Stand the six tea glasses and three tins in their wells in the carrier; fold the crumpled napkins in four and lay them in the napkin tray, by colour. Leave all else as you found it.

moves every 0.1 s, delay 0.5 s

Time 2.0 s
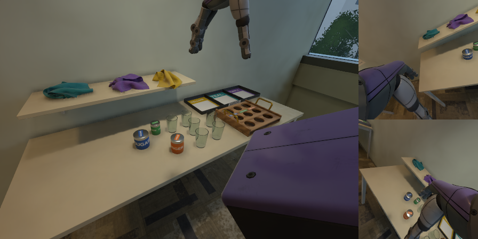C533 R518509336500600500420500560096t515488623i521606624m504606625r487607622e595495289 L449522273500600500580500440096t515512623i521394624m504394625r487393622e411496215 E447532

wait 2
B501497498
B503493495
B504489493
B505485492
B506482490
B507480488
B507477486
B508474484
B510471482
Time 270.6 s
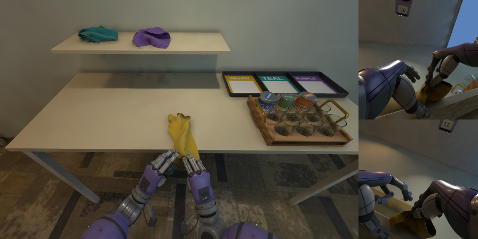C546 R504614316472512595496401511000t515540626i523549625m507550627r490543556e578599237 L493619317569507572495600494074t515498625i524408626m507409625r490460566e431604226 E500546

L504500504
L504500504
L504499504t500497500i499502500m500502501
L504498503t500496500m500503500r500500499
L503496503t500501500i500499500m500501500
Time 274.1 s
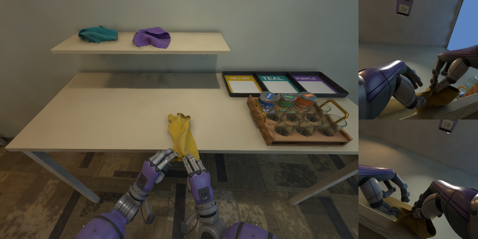C546 R504614316472512595496401511000t515540626i523549625m507550627r490543556e578599237 L492615318569507572495600494023t515473624i524435626m506433625r490460566e429604225 E500546

Lt500496500i500505500m500505500
Lt499495500i500506500m500505500
Rt504534484i496486494m497483490 L499500500t499495500i500506500m500505500
R501501500t502522491i498494497m498492494r500499503 Lt500495500i500506499m500505500
R501502500t500509496i499500499m499498497r500498507 L498500500t500495500m500505500
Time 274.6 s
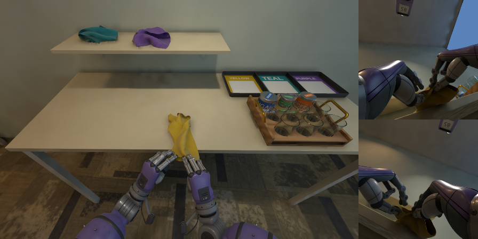C546 R504614316472512595496401511000t515540626i523549625m507550627r490543556e578599237 L492615318569507572495600494009t516467624i524444626m506441625r490460566e429604225 E500546

R501503501500499500500t500495499i499511501m500508499r500499507 Lt500493500m500505500
R501503501t501501499i501508502m501502499r500499506 L498500500t501492499m500506499
R501502501501499500500t501495499i500510499m500507499r500499504 Lt501492497i499504498m500503498
R502502500501498500500t500498500i500504499m500503500 L498500500t502480492i497509496m499510494r500500498
R504501501500497500500t500493500i500506499m500508500 Lt504469486i495513494m498514491r500500497
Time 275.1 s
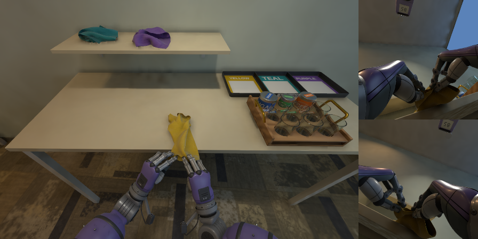C546 R505615316472512595497401511000t515540626i524548625m506551626r490542558e578599237 L492615318569507572495600494000t515462625i524451626m506448626r490460566e429604225 E500546

R508501501500497501500t500496500i500502500m500503500 L498500500t505464482i494514493m497516490r500500497
R511501501500495501500t500492500i500507500m500507500 Lt506465483r500500497
R512501501500494500500t500496500i500503500m500503500 L498500501r500500497
R513501502501493500500t500492500i500507500m500507500 Lm498516491r500500497
R512500502501494500500t500497500i500503500m500503500 L498500500r500500497
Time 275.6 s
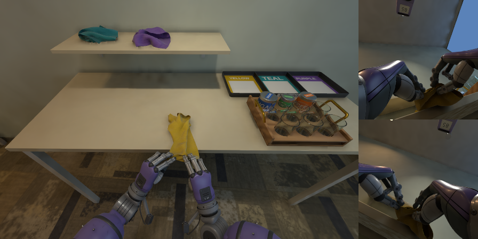C546 R505616316470511595496401510008t515536624i524559625m506558625r490540566e578598238 L491615318569507572495600494000t514461625i524454624m508450626r490460565e428604225 E500546

R511498501t500493500i500507500m500507500 Lr500499497
R508497500500499500500t500497500i500503500m500503500 L498500500r500499497
R506497500t500497500i500502500m500502500
R504497501 L499500500r500499498
L499500500
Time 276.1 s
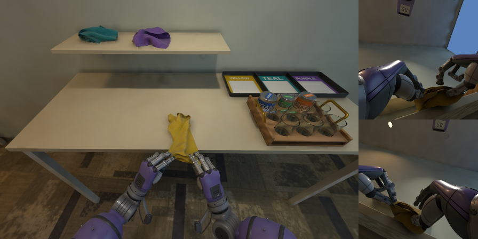C546 R511616317460510591496401509025t515526624i524567625m506567625r490540566e584595240 L490615318569507572495600494000t513459625i523453625m506450626r490460560e428603225 E500546

Lr500498499
hold
hold
R499501500t500505500i500496500m500496500
R498502500t500508500i500493500m500493500
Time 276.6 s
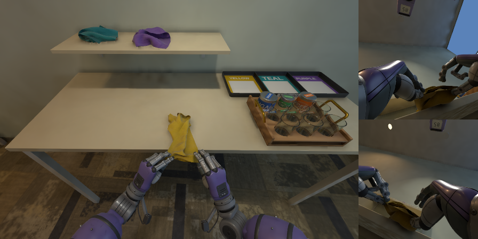C546 R514615317458510590496401509034t515522624i524571625m506571625r490540566e588592241 L489615318569507572495600494000t513459625i523453625m506450626r490458556e427603225 E500546

R497502500t500506500i500495500m500495500
R497503500t500507498i500497499m500497499r500500499
R497503501t500501500i500498500m500499500r500500501
R497502501t500502500i500496500m500496500
R498501500t500501501r500500501
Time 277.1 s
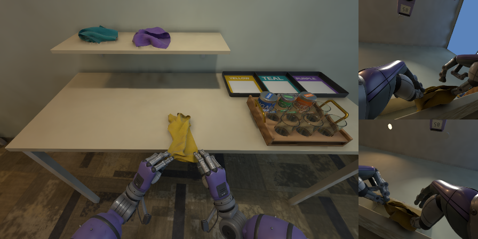C546 R514615317458510590496401509026t515526624i524567625m506567625r490540566e587593241 L489615318569507572495600494000t513459625i523453625m506450626r490457556e427603225 E500546

Rt500503500i500496500m500496500
Rt500504500i500496500m500496500
Rt500504500i500496500m500496500
Rt500504500i500495500m500496500
Rt500504500i500495500m500496500
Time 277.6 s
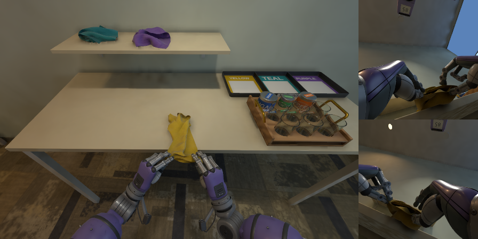C546 R513616318458510590496401509016t515531624i524562625m506563625r490540567e586594241 L489615318569507572495600494000t513459625i523453625m506450626r490457556e427603225 E500546

Rt500504500i500495500m500496500
Rt500504500i500495500m500496500
Rt500504500i500495500m500495500
Rt500505500i500494499m500495500
Rt500506500m500495500
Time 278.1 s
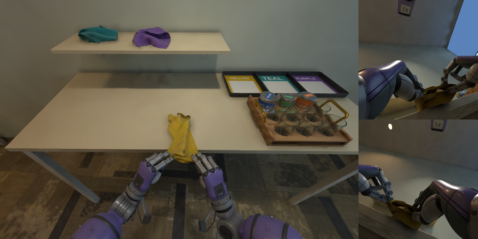C546 R513616318458510590496401509003t515537624i524555625m506556625r490540567e586594241 L489615318569507572495600494000t513459625i523453625m506450626r490457556e427603225 E500546

Rt500507499i499497499m500498499
Rt501519493i496491496m499491495r500500498
Rt503531487i494486494m498485492r500500497
Rt504536483i494482492m497482490r500500497
Rt505535483r500500497
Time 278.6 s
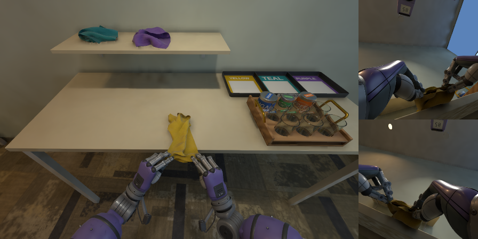C546 R513616318458510590496401509000t515538626i525550626m507551627r490540567e586594241 L489615318569507572495600494000t513459625i523453625m506450626r490457556e427603225 E500546

Ri498482492r500500497
Rr500500497
Rr500500497
R500497501499500500500r500501497 L500497502
R500491504497499500500r500501497 L500491504497499500500
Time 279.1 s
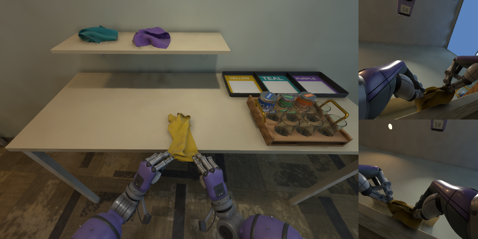C546 R513616318458510590496401509000t514540626i521550625m506551626r490540563e586594241 L489615318569507572495600494000t513459625i523453625m506450626r490457556e427603225 E500546

R501484508495498500500 L500485507495498500500
R502478511493498500500r500501498 L500479510493498501500
R502474513492498501500 L500475513491498501500
R501472514491498501500r500501499 L499473514490497500500
R501473515491498500500 L499474515491498500500
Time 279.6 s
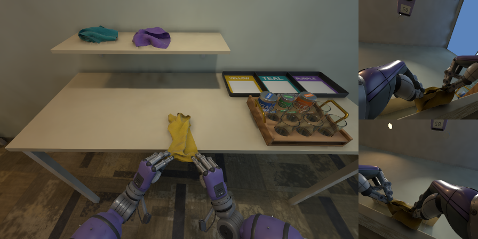C546 R512615318458511590496401510000t515540626i524548625m507551626r490541558e586593241 L489614319569508572495600494000t513459625i523453625m506450626r490457556e427603225 E500546

R501473516491499500500 L500474517491499500500
R501474517491500500500 L500474518491500500500
R501474518491500500500 L500474518491500500500
R501474519491500500500 L499475518490500500500
R501474519490500501500 L499475518490499500500
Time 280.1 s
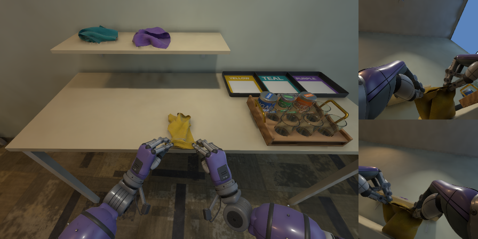C546 R513602325454525585496404526000t515540626i524548625m507551626r490543556e596586242 L489601326566521573495597477000t513459625i523453625m506450626r490457556e422601223 E500546

R501476518490500501500 L499476518491499500500
R501475519491500500500e506485520 L500475519491500500500
R501475519491500500500 L500475519491500500500
R501474519490500500500 L500474519491500501500
R500475518490500500500 L500475517491500501500
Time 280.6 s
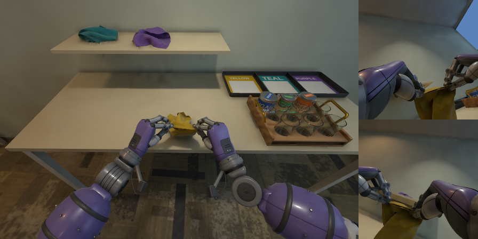C546 R513590334454538580496409541000t515540626i524549625m507551626r490543556e599583245 L489589335566533568495592461000t513459625i523453625m506450626r490457556e417600230 E500546

R501475517491500500500 L499475517491500500500
R502475517491500500500 L499475517492500500500
R501475517491500500500e504472523 L500475517493500500500
R501474517492500500500e502471522 L500474516492500500500
R501474516492500500500e501473519 L499474516492500500500
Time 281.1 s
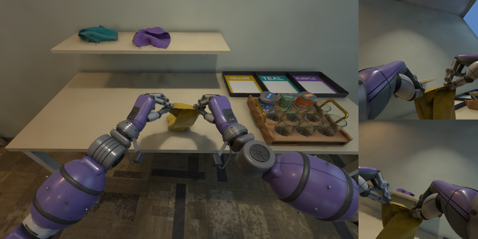C546 R513575345454553571496419558000t515540626i524549625m507551627r490543556e602572258 L489575346565545561494583444000t514458625i523453625m506450626r490457556e412593247 E500546

R501474516492500500500e499474518 L500475516493500501500
R501474516492500500500e498473518 L501473516492500500500
R501473517492500501500e497473517 L501473516492500500500
R500475516492500501500e496474515 L500475515493500500500
R500475515493500500500 L500475514493499500500
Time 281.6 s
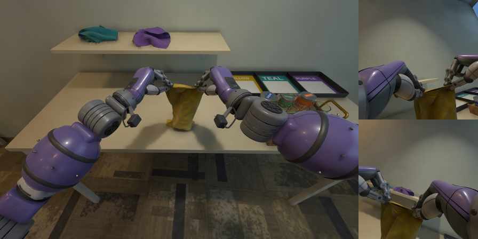C546 R514563353454562563496427569000t515540626i524549625m507551627r490543556e603561268 L489562354565553554495574433000t513458625i523452625m506450626r490457556e409586260 E500546

R500479512493500500500 L500479512494500501500
R501482510494500500500 L500483510495500501500
R500487508496500500500 L500487508496500500500
R500491506498500500500 L500491505
R500496503 L500496502499500500500
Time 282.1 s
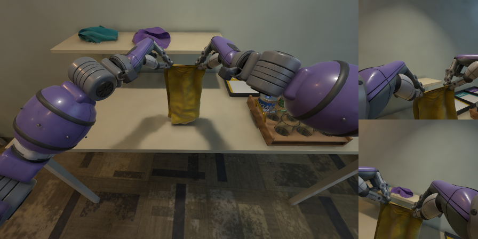C546 R514548362453571552496439579000t515540626i524549625m507551627r490543556e601544279 L489547363565561545495563422000t514457624i523452625m506449626r490457556e410572277 E500546

hold
hold
hold
hold
R501494496 L501494496
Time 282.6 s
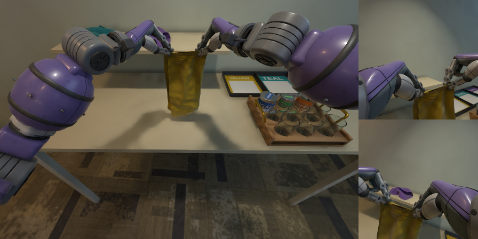C546 R514542366453575547496445583000t515540626i524549625m507551627r490543556e599538282 L489541366565564541494558419000t514457624i523452625m506449626r490457556e411566282 E500546

R503488491 L502487491
R504481486 L503481486
R504477482 L504478483
R504476481 L504476482
R505476482 L505476483
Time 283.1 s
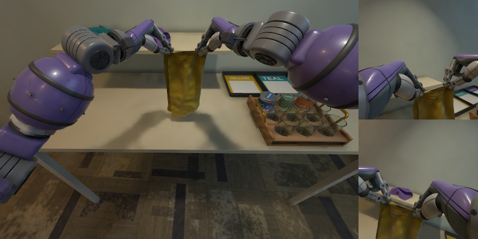C546 R514542366453575547497445583000t515540626i524549625m507551627r490543556e599538282 L489541366565564541494558418000t514457624i523452625m506449626r490457556e411566282 E500546

R505477484e506483494 L505478484
R504481486e506485494 L503482486
R503485489e505491495 L502485489
R502489492 L502490492
R501494496 L502494496
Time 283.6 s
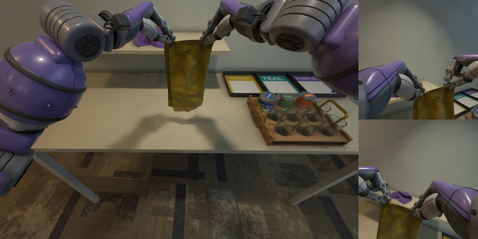C546 R516530357453574548497445583000t515540626i524549625m507551627r490543556e602534279 L491530358565564541494558419000t514457624i523452625m506449626r490457556e411563284 E500546

hold
R500500500
hold
hold
B502498500
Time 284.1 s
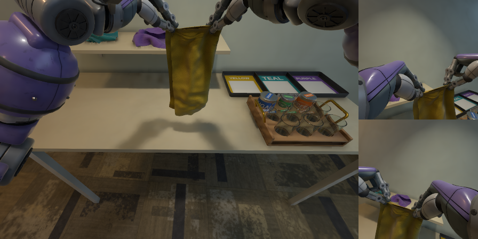C546 R518522351453574548497445583000t515540626i524549625m507551627r490543556e605528277 L493521351565564541494558419000t514457624i523452625m506449626r490457556e412558287 E500546

B504495500
B507491500
B511488500
B514484500
B516481500
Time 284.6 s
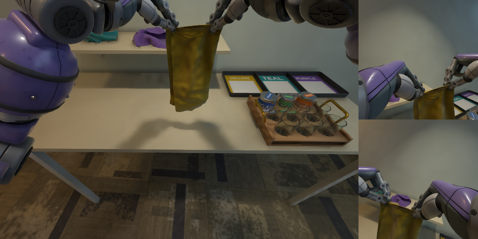C546 R518521351453574547497445583000t515540626i524549625m507551627r490543556e605528277 L493521351565564541494558419000t514457624i523452625m506449626r490457556e412558287 E500546

B519478500
B521475500
B524472500
B526470500
B528468499
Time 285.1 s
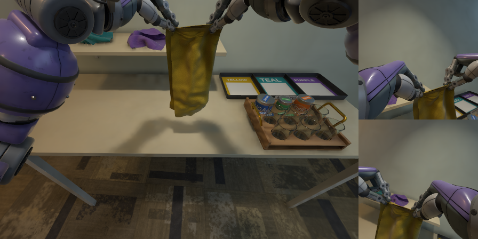C546 R518522351453575547497445583000t515540626i524549625m507551627r490543556e604527276 L493521351565564541494558419000t514457624i523452625m506449626r490457556e411558286 E500546

L500500500 B529465499
B530464500
B531463500
B532463500
B533462500
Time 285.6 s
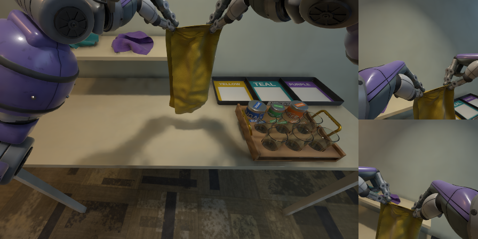C546 R518522351453574547497445583000t515540626i524549625m507551627r490543556e603527275 L493521351565564541494558419000t514457624i523452625m506449626r490457556e410558286 E500546

B533462500
B533462500
B532462500
B531463500
B531464499
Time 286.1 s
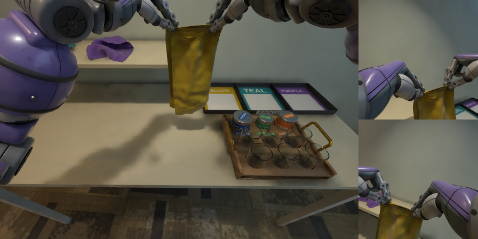C546 R518522351453574547497445583000t515540626i524549625m507551627r490543556e603527275 L493521351565564541494558419000t514457624i523452625m506449626r490457556e410558285 E500546

B529466499
B527468500
B525470500
B524472500
B521475500
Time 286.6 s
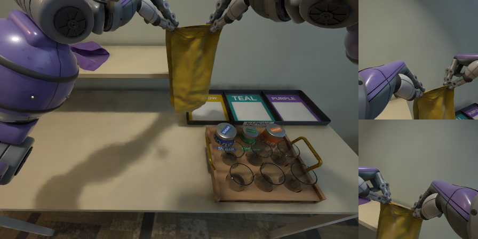C546 R518522351453574547497445583000t515540626i524549625m507551627r490543556e603527275 L493521351565564541494558419000t514457624i523452625m506449626r490457556e410558285 E500546

B519478500
B516482500
B513486500
B509489500
B506492500
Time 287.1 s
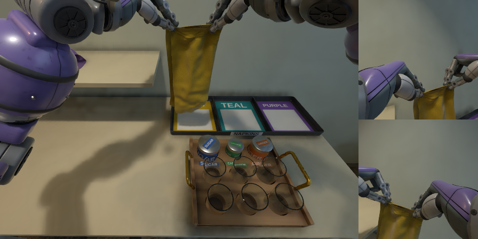C546 R518522351453574547497445583000t515540626i524549625m507551627r490543556e603527275 L493521351565564541494558419000t514457624i523452625m506449626r490457556e410558286 E500546

B503496500
hold
hold
hold
hold
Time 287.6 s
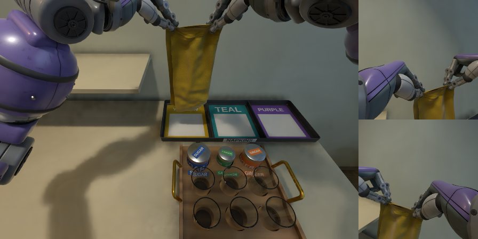C546 R518522351453574547497445583000t515540626i524549625m507551627r490543556e605527276 L493521351565564541494558419000t514457624i523452625m506449626r490457556e412558287 E500546

hold
hold
hold
hold
hold
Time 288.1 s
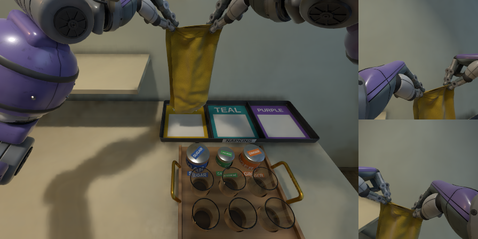C546 R518522351453574547497445583000t515540626i524549625m507551627r490543556e605528276 L493521351565564541494558419000t514457624i523452625m506449626r490457556e412558287 E500546

R500505498 L500505498500498500500
R500510496500499500500 L499510496500497500500
R499515494500498500500 L499515494500495500500
R499519493 L500519492501493500500
R500521493500499500500 L500521491501493500500
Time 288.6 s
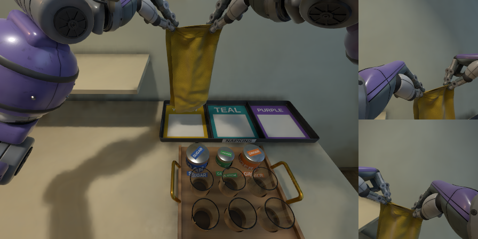C546 R518522351453574547497445583000t515540626i524549625m507551627r490543556e605527276 L493521351565564541494558419000t514457624i523452625m506449626r490457556e412558287 E500546

R500522492500498500500 L500521491501493501500
R499522492500498500500 L500521491501493501500
R499521492499498500500 L499522492500493500500
R499521493499498500500 L499522492500493500500
R499521493500498500500 L500521492501493500500
